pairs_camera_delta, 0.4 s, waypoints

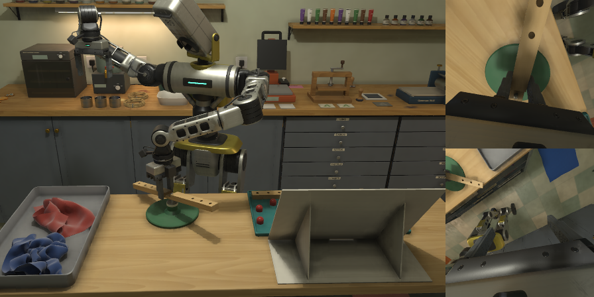R -474 -278 1491, -1 92 40, -97 -12 23, 110. L -194 153 1366, 1 93 37, 70 -27 66, 29. Base. Camera 761, 1 -91 -40

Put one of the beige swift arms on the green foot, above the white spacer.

R: position x=-1 y=+1 z=-1 rotation rx=+0.1 ry=+0.0 rz=+0.0 | L: position x=-1 y=+7 z=+3 rotation rx=+1.3 ry=-2.0 rz=+0.6 grip=-10 | base forward=+0 left=+0 turn_left=+0.0
